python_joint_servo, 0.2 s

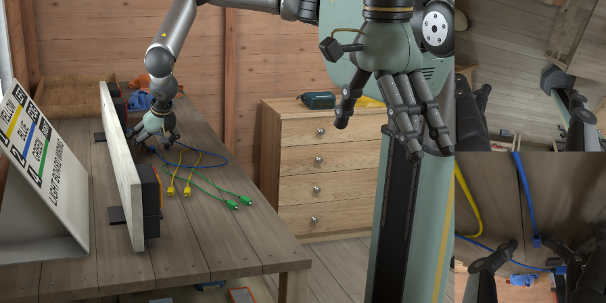R joints 102 44 -135 102 -78 -14 152, 467 -447 18, -4 -50 -87, 100 -8 0, 40, tips 0 -30 145, 23 102 129, 0 27 146, -23 100 131. L joints -6 145 -5 108 -53 46 -145, 435 469 325, 0 0 -100, 0 -100 0, 126, tips 0 76 145, 23 -101 130, 0 -74 147, -23 -101 130. Torso joints 732. Base. Camera 889 1013 541, -38 -86 -34, -92 40 1
right.servo_j([1.783, 0.775, -2.360, 1.778, -1.369, -0.240, 2.650])
right.gripper.move(0.040)
right.move_thumb(0.000, -0.030, 0.145)
right.move_index(0.023, 0.102, 0.129)
right.move_middle(0.000, 0.027, 0.146)
right.move_ring(-0.023, 0.100, 0.131)
left.servo_j([-0.110, 2.536, -0.091, 1.893, -0.929, 0.810, -2.526])
left.gripper.move(0.126)
left.move_thumb(0.000, 0.076, 0.145)
left.move_index(0.023, -0.101, 0.130)
left.move_middle(0.000, -0.074, 0.147)
left.move_ring(-0.023, -0.101, 0.130)
torso.move(0.732)
base.move(0.000, 0.000, 0.000)

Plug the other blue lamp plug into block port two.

right.servo_j([1.782, 0.775, -2.360, 1.777, -1.367, -0.241, 2.650])
right.gripper.move(0.019)
right.move_thumb(0.000, -0.018, 0.145)
right.move_index(0.023, 0.102, 0.130)
right.move_middle(0.000, 0.016, 0.147)
right.move_ring(-0.023, 0.103, 0.129)
left.move_index(0.023, -0.103, 0.129)
left.move_ring(-0.023, -0.103, 0.129)
